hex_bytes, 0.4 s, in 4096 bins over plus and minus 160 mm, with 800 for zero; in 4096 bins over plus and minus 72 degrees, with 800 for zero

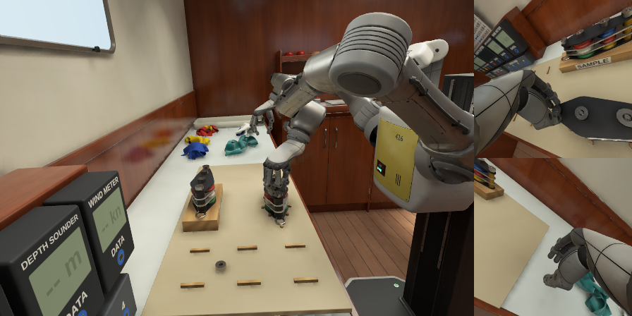R 104 294 1241, 0 100 0, -100 0 1, 35, tips 14 25 134, 26 76 135, 7 76 135, -11 44 71. L 98 345 720, 0 100 0, 83 0 56, 18, tips 15 -31 135, 26 -64 136, 7 -66 136, -11 -43 71. Base. Camera 1269, -2 32 95, 100 6 0

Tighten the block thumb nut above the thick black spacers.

7FF7FB7FE800800800AA28008008008008008008008008008008008007FD8037FE800800800F9680C7707E180080080080181E7F67FE7FE7E5800800800
